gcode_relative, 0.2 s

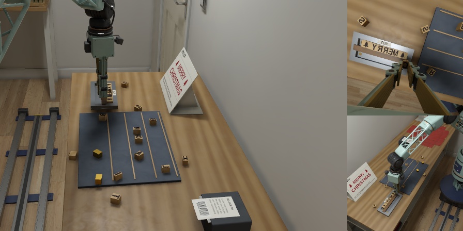R 933 222 80, 0 -2 -100, -66 -75 1, 17. Base. Camera -185 -690 820, 77 40 -51, 50 -86 7

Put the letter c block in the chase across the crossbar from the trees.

G91 G1 X-4.0 Y17.2 Z-3.5 A0.4 B0.0 C-5.8 S10.5
